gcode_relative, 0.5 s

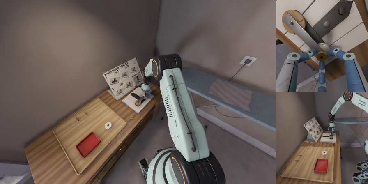R 553 -139 81, 0 0 -100, 71 -70 0, 36, tips 0 -26 147, 22 13 146, -23 13 147. Base. Camera 43 177 790, 60 -27 -75, -42 -91 0

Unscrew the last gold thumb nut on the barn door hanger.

G91 G1 X0.0 Y0.0 Z0.0 A0.0 B0.0 C0.0 S10.9
M100 (thumb) 0.0 7.4 -1.0
M100 (index) -7.2 -4.3 0.0
M100 (middle) 7.8 -5.5 -1.6
